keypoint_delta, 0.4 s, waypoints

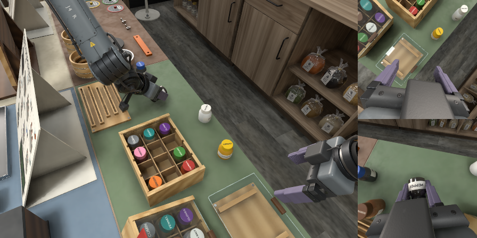R -65 576 599, 39 77 50, 80 -1 -60, 42. L 246 447 215, -36 91 23, 54 0 84, 94. Base. Camera 1415, 1 77 64, 100 -1 0

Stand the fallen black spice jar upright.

R510479513482528459466528471 L500500500 B500500500
